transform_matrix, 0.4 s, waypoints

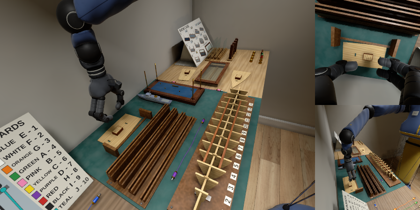R 961 -53 116, -2 0 -100, 9 100 0, 48, tips 0 -36 159, 15 35 160, -15 34 160. Base. Camera 570 338 509, 34 -73 -59, -93 -34 -12
matrix: -0.996 0.089 -0.018 0.961 0.089 0.996 0.002 -0.053 0.018 0.000 -1.000 0.116; gripper: 0.048; thumb: 0.000 -0.036 0.159; index: 0.015 0.035 0.160; middle: -0.015 0.034 0.160
base: 0.000 0.000 0.000

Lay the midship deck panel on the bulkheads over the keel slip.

matrix: -0.985 0.171 -0.002 0.972 0.171 0.985 0.002 -0.052 0.002 0.001 -1.000 0.039; gripper: 0.047; middle: -0.015 0.035 0.160
